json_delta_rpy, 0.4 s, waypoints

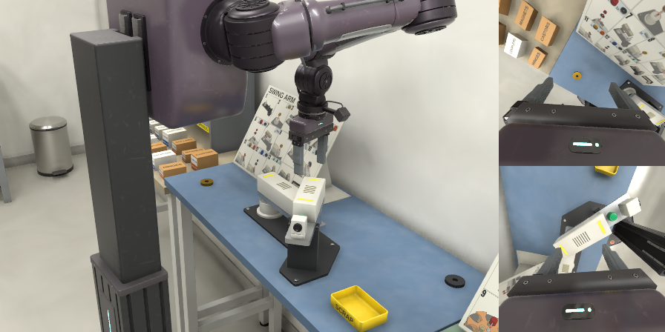R 329 -86 254, 0 0 -100, -98 -20 0, 78. L 426 447 252, -1 0 -100, 40 -92 0, 110. Base. Camera -475 -977 772, 53 75 -40, 82 -58 -1

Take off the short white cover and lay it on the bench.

{"right": {"position": {"x": -0.3, "y": -0.9, "z": 0.3}, "rotation": {"roll": -0.1, "pitch": 0.0, "yaw": -50.2}}, "left": {"position": {"x": -0.2, "y": 0.1, "z": -0.1}}}
